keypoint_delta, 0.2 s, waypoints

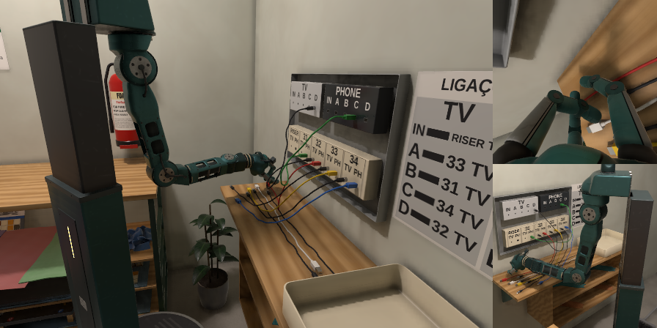R 131 434 1185, 69 64 34, -58 77 -26, 28, tips 0 30 106, 16 9 153, -16 9 153. Base. Camera 493, 0 30 95, 100 -1 0

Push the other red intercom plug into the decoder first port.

R500507485480488540493485536t500500499i500500500m500500500 B500500500
